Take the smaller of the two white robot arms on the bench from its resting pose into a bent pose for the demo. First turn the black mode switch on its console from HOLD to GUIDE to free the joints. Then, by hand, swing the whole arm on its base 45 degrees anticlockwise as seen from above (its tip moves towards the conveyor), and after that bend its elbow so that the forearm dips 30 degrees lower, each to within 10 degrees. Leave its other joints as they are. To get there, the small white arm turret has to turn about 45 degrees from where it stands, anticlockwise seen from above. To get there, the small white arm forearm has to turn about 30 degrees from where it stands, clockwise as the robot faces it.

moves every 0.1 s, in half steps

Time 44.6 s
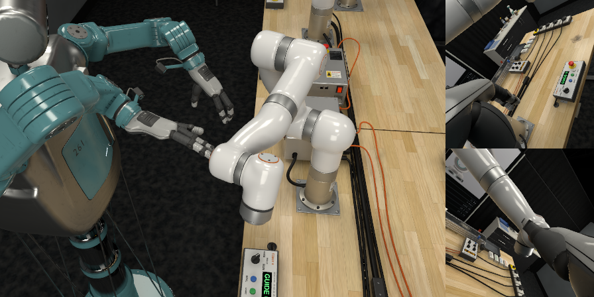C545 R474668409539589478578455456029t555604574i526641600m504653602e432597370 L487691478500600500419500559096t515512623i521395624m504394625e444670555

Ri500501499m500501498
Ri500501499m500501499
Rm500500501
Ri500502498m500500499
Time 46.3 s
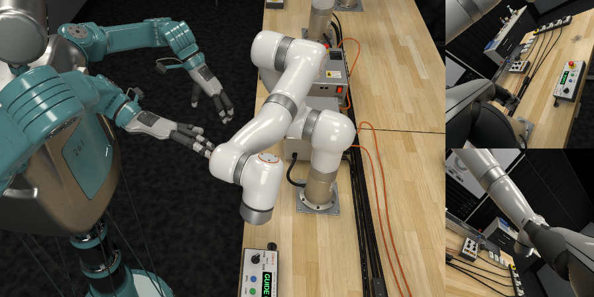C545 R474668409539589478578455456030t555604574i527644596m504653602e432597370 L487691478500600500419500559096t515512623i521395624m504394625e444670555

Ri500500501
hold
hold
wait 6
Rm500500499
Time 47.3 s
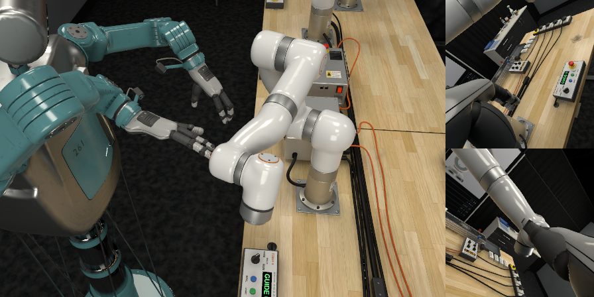C545 R474668409539589478578455456030t555604574i527644597m504654602e432597370 L487691478500600500419500559096t515512623i521395624m504394625e444670555

hold
Rm501500500
R502500499m500501500
R505500496
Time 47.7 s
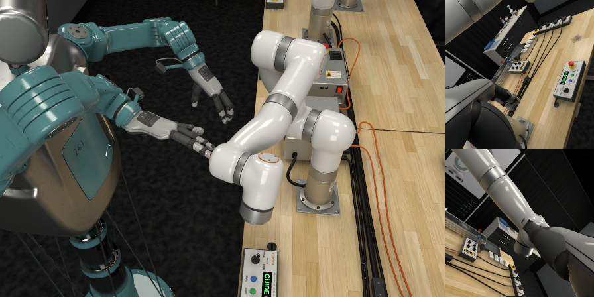C545 R474668409539589478578455456030t555604574i527644597m504653602e431597370 L487691478500600500419500559096t515512623i521395624m504394625e444670555

R507500492500498500500m501500500
R512502488m500501499
R513502485501498502500m500501498
R515502481501496502500m500501499
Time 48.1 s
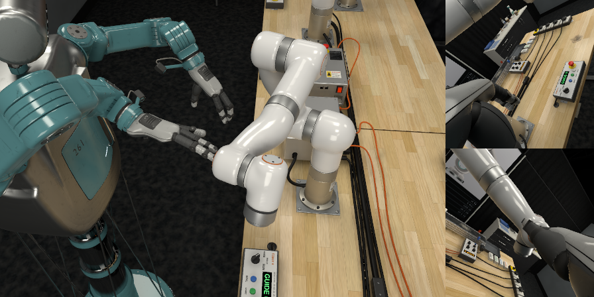C545 R475668407540589479579455458030t555604574i527644597m505653602e431597368 L487691478500600500419500559096t515512623i521395624m504394625e444670555

R517502480m500501498
R519500480500496500500m500501499
R519500480500496500500
R520502477500496500500
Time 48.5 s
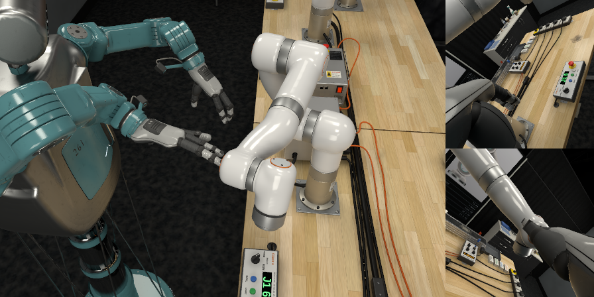C545 R479668403541589479579454460030t555604574i527644597m505653603e430598363 L487691478500600500419500559096t515512623i521395624m504394625e444670555

R523502475501496502500
R525502474501496502500
R526502476500494500500m499501498
R527502473500494500500
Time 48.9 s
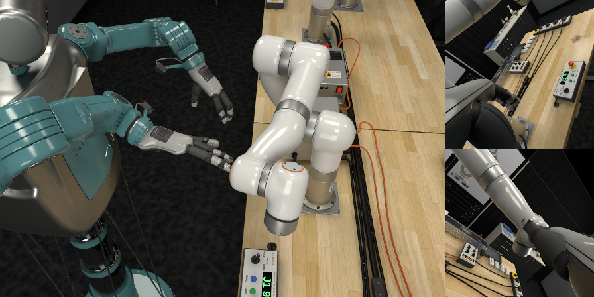C545 R483669398542589481581454463030t555604574i527644597m504653602e429600356 L487691478500600500419500559096t515512623i521395624m504394625e444670555

R529502472502494499500
R531502472502494499500
R531502472500494500500
R532502471500494500500
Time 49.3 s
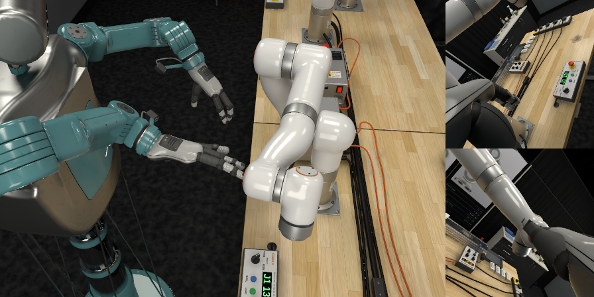C545 R489669392544588482582453467030t555604574i527644597m504653602e427602349 L487691478500600500419500559096t515512623i521395624m504394625e444670555

R532502471500494500500
R533502472501494502500e491522464
R535502472501494502500e494530461
R537502471500494500500e494528465
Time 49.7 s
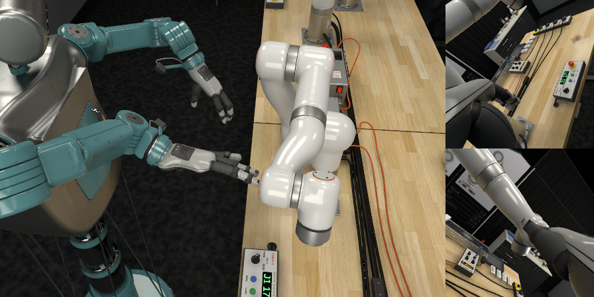C545 R496669387544588484583453471030t555604574i527644597m504653602e425607342 L487691478500600500419500559096t515512623i521395624m504394625e444671555

R538500473500494500500e494524470
R538500473501494502500m500501500e495528467
R538500473503494501500e495534467
R538502473502494499500
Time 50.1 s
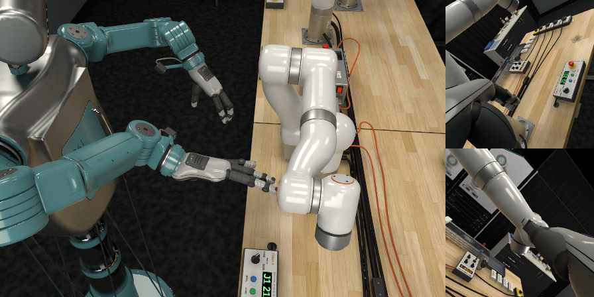C545 R504669381545588487584453475030t555604574i527644597m505653602e424613335 L487691478500600500419500559096t515512623i521395624m504394625e444671555

R540502473500492500500m500501498
R540500476501492502500m499502498
R540500478501494502500e501524484
R541502480500494500500m499501499e505530482
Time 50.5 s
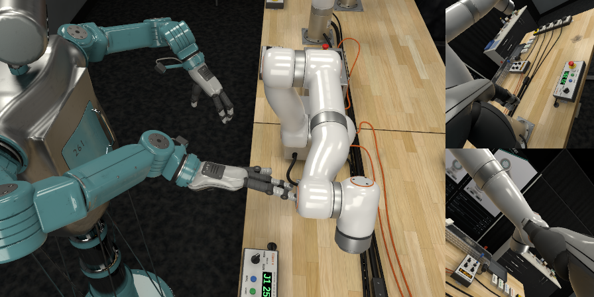C545 R512669376546588488586453479030t555604574i527644597m504654602e424617332 L487690478500600500419500559096t515512623i521395624m504394625e444671555

R541500480502492499500m500502498
R541500480503492501500
R539500481501494502500
R540500482500494500500
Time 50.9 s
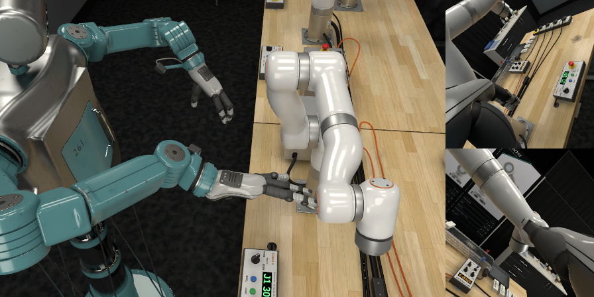C545 R520669372546588491587453483030t555604574i527644597m504654602e425621330 L487691477500600500419500559096t515512623i521395624m504394625e444670555

R539500483500494500500
R539500483500494500500
R539500483500492500500
R538500486500492500500m500501498
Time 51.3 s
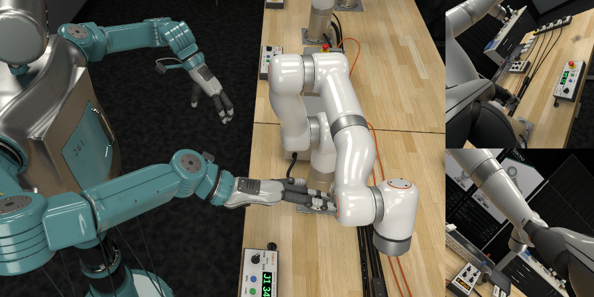C545 R528669368547588494587453488030t555604574i527644597m504654602e426622331 L487691478500600500419500559096t515512623i521395624m504394625e444670555

R536500487500494500500
R537502489500494500500e513518505
R535502490500494500500m501499500e515520504
R534502488501496502500
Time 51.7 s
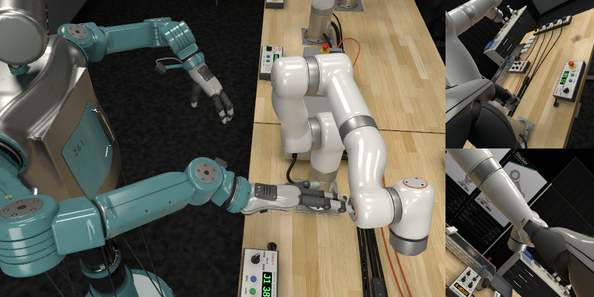C545 R535669366547588496588453491030t555604574i527644597m504654601e429625332 L487690477500600500419500559096t515512623i521395624m504394625e444671555

R532502489501496502500
R530504492501494502500m500501499
R529502495500494500500m500501499
R528502493
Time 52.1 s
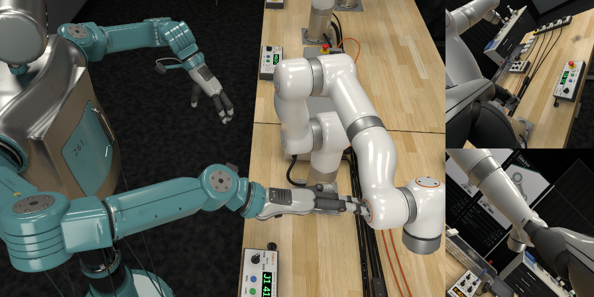C545 R541669364547588497588452494030t555604574i527644597m504654601e432626334 L487691477500600500419500559096t515512623i521395624m504394625e444670555

R526502494499496503500
R524502495499496503500
R521500497500496500500
R519500497
